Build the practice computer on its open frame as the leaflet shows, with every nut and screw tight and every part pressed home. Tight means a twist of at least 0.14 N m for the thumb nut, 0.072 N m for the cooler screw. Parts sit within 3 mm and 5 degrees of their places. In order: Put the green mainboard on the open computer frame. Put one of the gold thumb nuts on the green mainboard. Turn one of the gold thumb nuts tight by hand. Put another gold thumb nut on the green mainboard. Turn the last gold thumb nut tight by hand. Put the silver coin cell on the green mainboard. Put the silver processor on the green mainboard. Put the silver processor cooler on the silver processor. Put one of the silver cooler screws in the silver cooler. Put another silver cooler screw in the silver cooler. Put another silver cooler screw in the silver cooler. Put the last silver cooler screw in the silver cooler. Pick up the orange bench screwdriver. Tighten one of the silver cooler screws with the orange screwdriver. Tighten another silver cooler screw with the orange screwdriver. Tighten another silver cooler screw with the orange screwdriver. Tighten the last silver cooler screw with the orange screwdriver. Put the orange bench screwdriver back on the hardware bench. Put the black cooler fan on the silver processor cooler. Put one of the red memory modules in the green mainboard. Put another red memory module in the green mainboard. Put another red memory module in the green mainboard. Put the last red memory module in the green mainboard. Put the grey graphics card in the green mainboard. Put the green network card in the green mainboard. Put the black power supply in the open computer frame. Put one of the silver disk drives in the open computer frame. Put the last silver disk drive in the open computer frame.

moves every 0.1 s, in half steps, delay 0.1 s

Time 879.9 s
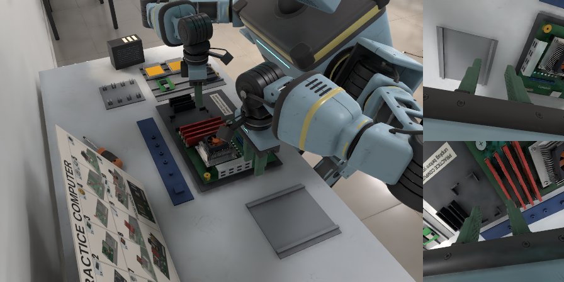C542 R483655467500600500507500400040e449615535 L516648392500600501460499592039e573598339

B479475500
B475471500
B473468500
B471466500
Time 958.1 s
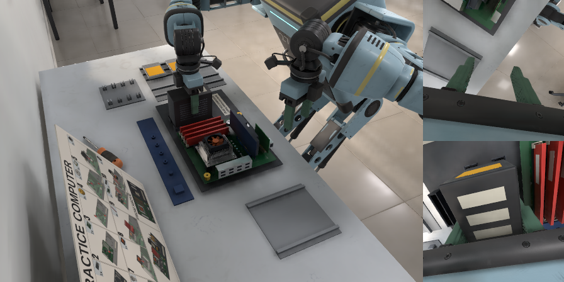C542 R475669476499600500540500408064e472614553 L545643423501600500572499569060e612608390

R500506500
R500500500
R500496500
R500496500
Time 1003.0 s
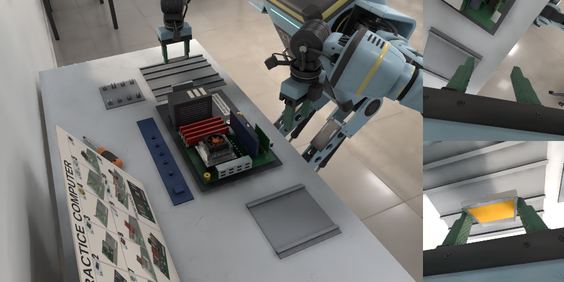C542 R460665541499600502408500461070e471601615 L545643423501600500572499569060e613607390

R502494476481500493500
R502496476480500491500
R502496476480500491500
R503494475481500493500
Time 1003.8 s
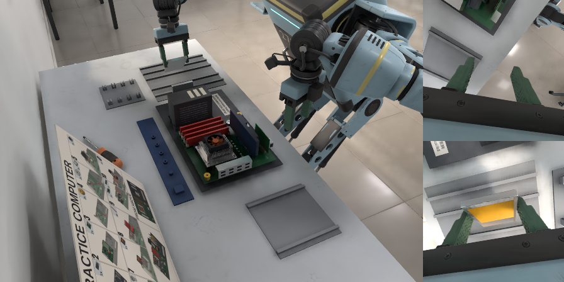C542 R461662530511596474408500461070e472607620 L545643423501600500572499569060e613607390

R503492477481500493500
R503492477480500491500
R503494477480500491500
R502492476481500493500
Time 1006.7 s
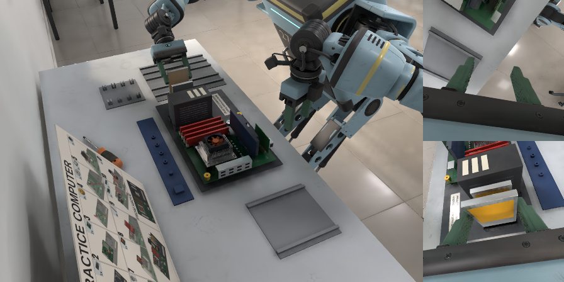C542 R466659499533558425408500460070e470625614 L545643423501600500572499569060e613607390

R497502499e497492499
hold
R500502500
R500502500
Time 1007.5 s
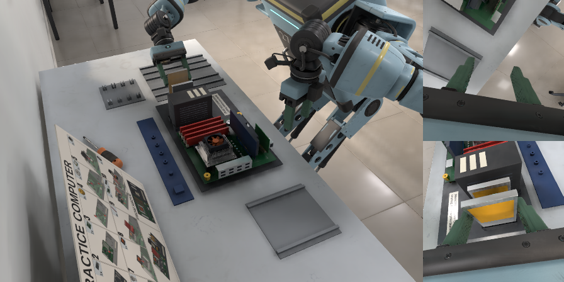C542 R465661499533558425408500460070e470624614 L545643423501600500572499569060e612608390

R499504498
R499504498
R500504500
R501506502
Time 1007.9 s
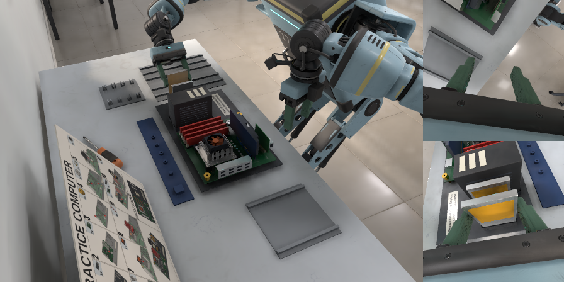C542 R465661499533558425408500460070e470625614 L546643423501600500572499569060e612608390

R500508500
R500508500
R498506501501500502500
R498504501
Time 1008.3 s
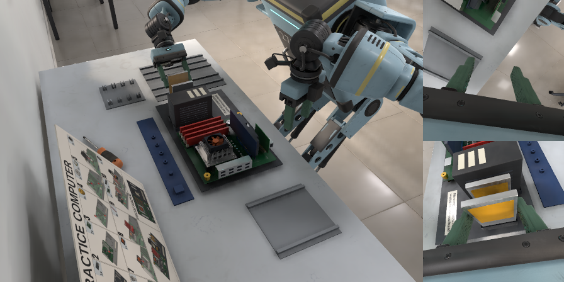C542 R465663499533558425408500460070e470625614 L545643423501600500572499569060e612608390

R498506501
R498506501
R498504501
R498504501
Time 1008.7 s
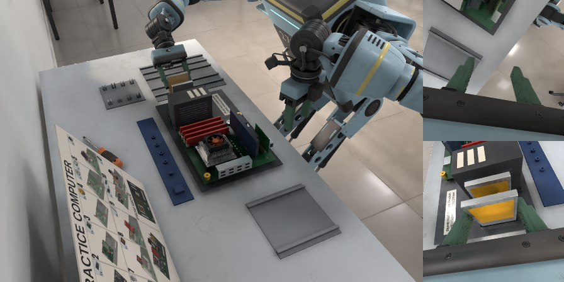C542 R465664499532558425408500460070e470626614 L546643423501600500572499569060e612608390

R498504501
R497504499
R497504499
R498504501
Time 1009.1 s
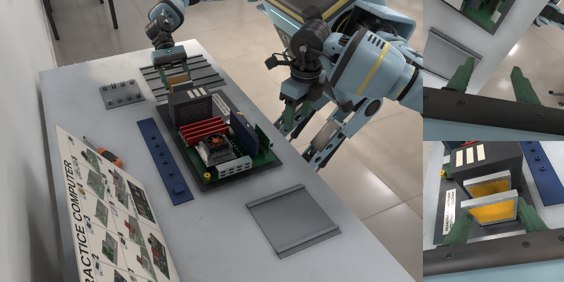C542 R465665499533558425408500460070e470626613 L546643423501600500572499569060e612608390

R498506501
R498506501
R498504501
R498504501
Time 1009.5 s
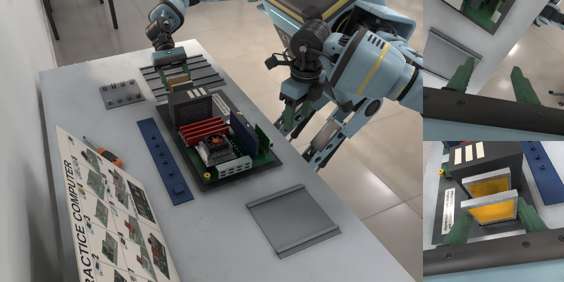C542 R465666499532558425408500460070e470627613 L546643423501600500572499569060e612608390

R498506501
R498506501
R498504501
R498506501
R498508501
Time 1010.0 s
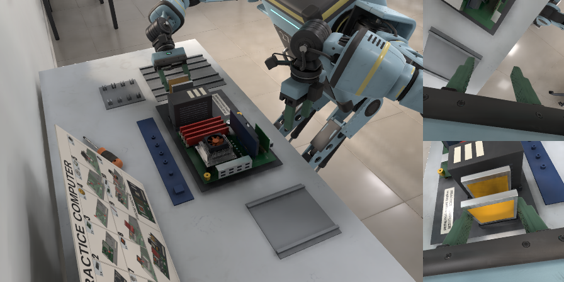C542 R465666499532557425408500460070e470627614 L546643423501600500572499569060e612608390

R498510501
hold
R498500501500500500500
hold
hold
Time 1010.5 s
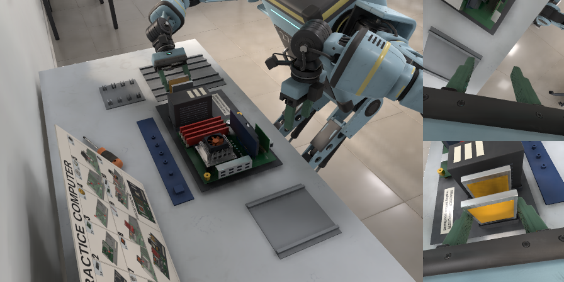C542 R465666499532557425408500460070e470627614 L546643423501600500572499569060e612608390

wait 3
R497502502
hold
R498504501
hold
R498506501
R497508502
R497510502
R497512502
hold
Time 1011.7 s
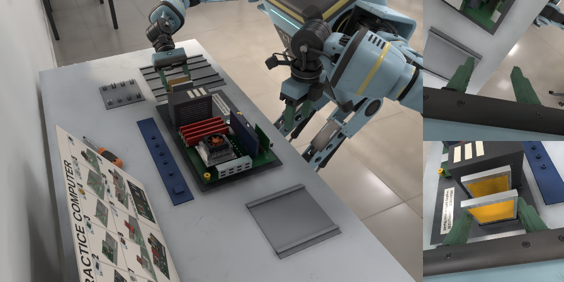C542 R465666499533557425408500460070e470628613 L546643423500600500572499569060e612608390

R497514502
R497516502
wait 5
R497514502
R497512502
R497508502
R497506502
R497504502
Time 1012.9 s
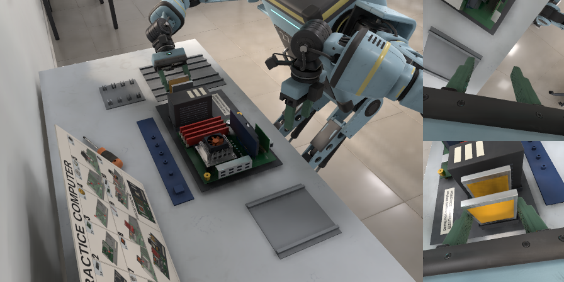C542 R465666499533557424408500460070e470628614 L546643423501600500572499569060e612608390

R497502502
R497500502
R497498502
R497496502
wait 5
R500500500500500500500
hold
hold
hold
R498500501500500500504
R498498501
R498498501501502502514
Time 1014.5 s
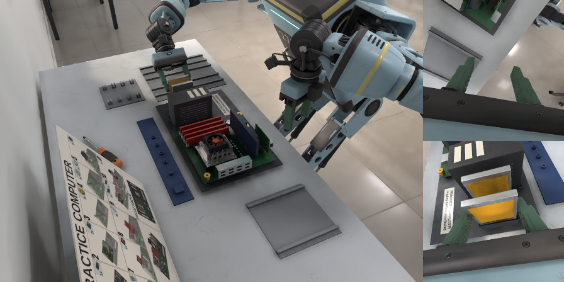C542 R465666499533557425408500460070e470628614 L545643423501600500572499569060e612608390

R497498502503502501504
R498502501
R500502500500498500503
R502502499
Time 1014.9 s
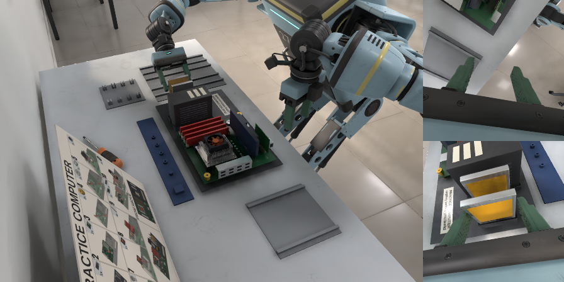C542 R465666499532558425408500461074e470627614 L545643423501600500572499569060e612608390

hold
hold
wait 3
R499498505
R495492510
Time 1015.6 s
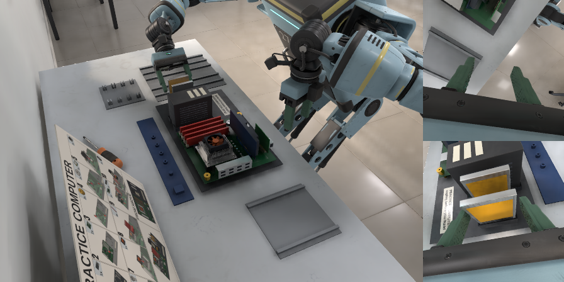C542 R465667499532558425408500460081e470627614 L545643423501600500572499569060e612608390

R491486517
R490482522500500500504
R488478531
R489476532501498502500
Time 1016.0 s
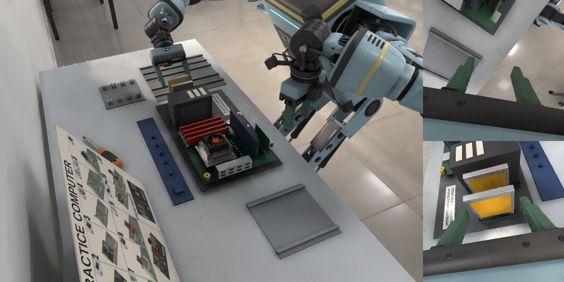C542 R463663504532558425408500460085e471626618 L545643423501600500572499569060e612608390

R499480529502494508500
R511488522504488511500
R520494514509484515500
R524496509509482518503
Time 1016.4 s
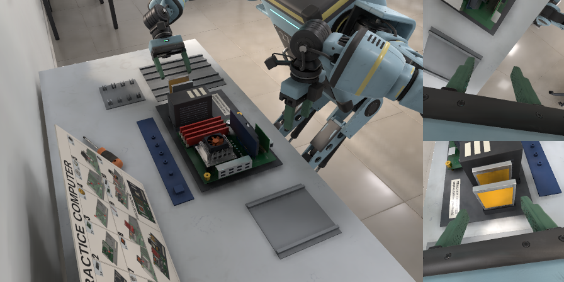C542 R464660509533562429411495455085e472623620 L545643423501600500572499569060e612608390

R527496507509480518500
R526494505510480520496
R528494504510480520500
R528496504510480520500
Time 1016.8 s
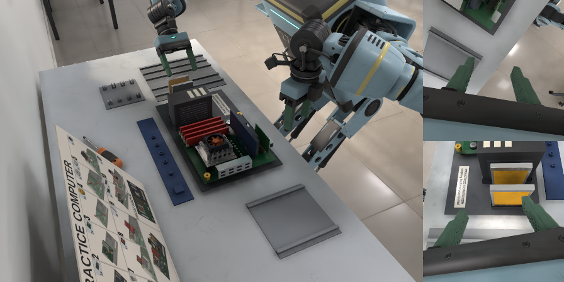C542 R470658510533572439420486442084e471619618 L545643423501600500572499569060e612608390

R528498504510480520500e493474485
R526496505509480518500
R526494508510480517500
R527496507511480519504
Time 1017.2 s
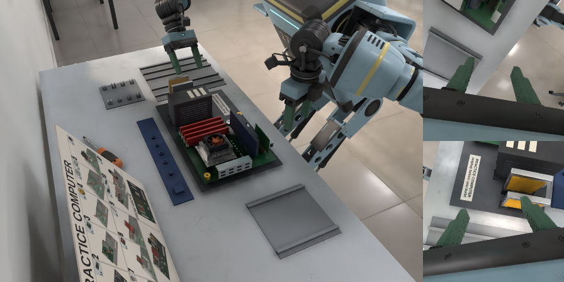C542 R476658512530580449432480429084e470614615 L545643423501600500572499569060e612608390

R526496505510480520500
R526496505510480520500
R526496508509480518500
R526496508509480518500
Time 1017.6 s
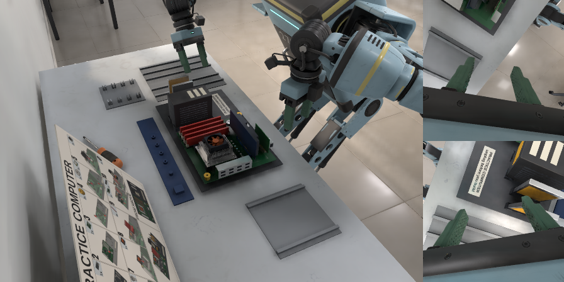C542 R482657513524589461449477417088e468610612 L545643423501600500572499569060e612608390

R525496506510480520500
R525496506510480520500
R525496506509482518503
R525496506510482520500
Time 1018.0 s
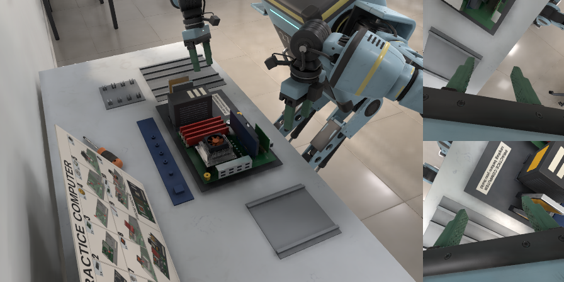C542 R487656514517594469464477410088e468605607 L545643423501600500572499569060e612608390

R525494506510480520500
R525494506509480518497e500472472
R523494507509480518500
R522496505510480520500
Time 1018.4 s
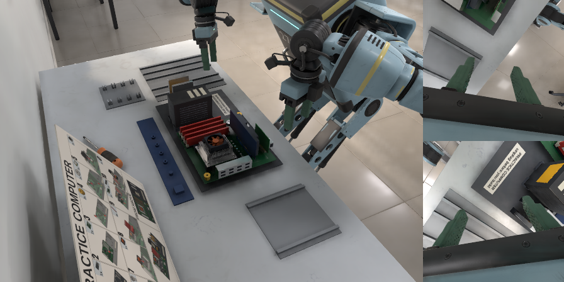C542 R493655516506597478481479404088e467600601 L545643423501600500572499569060e612607390

R524496504511480519500
R525494506511480519500
R525494506509480518500
R525496506509480518504
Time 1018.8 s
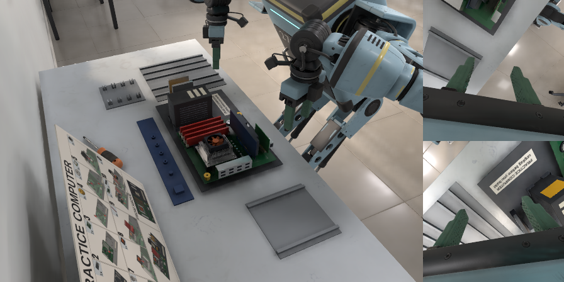C542 R498654517495599486499486401088e467594593 L545643423501600500572499569060e612607390

R522494505510482520500
R524492504509482518500e510466462
R521492504508484516500
R517494501506486513500
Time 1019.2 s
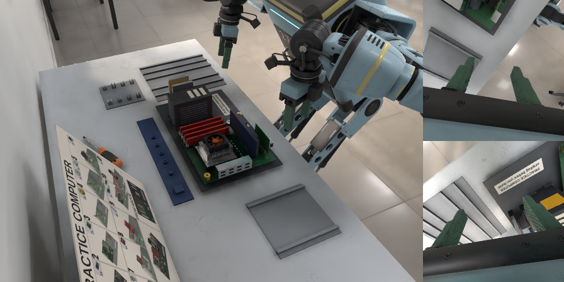C542 R503652518482598491514493401092e469588585 L545643423501600500572499569060e612607390

R513496502506488510500
R508496502505490509500
R507498500504494507503
R504500500502496503500
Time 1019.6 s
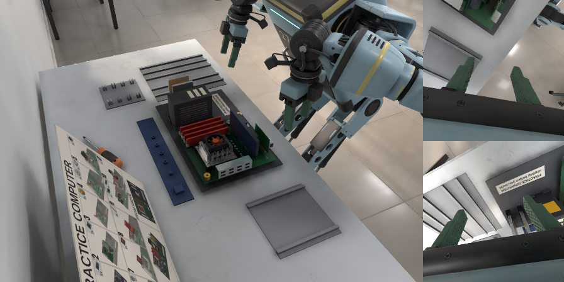C542 R506651518476597493523499403092e470585580 L545643423501600500572499569060e612607390

R503500501501498502495
hold
hold
hold
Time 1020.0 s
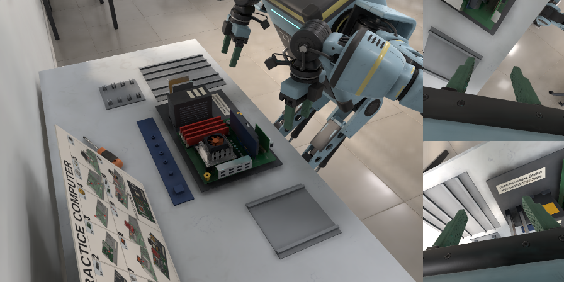C542 R506651518474596493524500403090e471585579 L545643423501600500572499569060e612607390

hold
hold
hold
hold
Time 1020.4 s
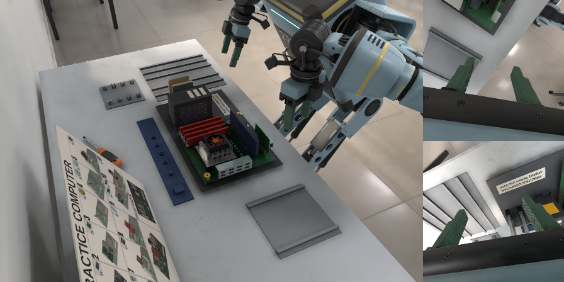C542 R506651518474596493524500403090e471585579 L545643423501600500572499569060e612607390

hold
hold
hold
hold
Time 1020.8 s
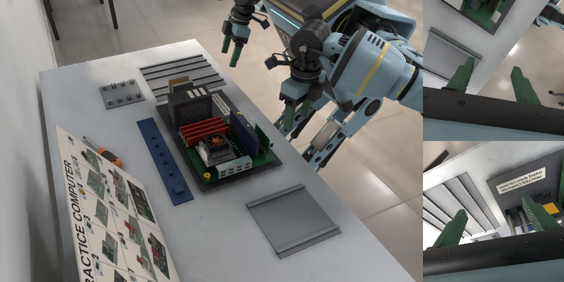C542 R506651518474596493524500403090e471585579 L545643423501600500572499569060e612607390

done
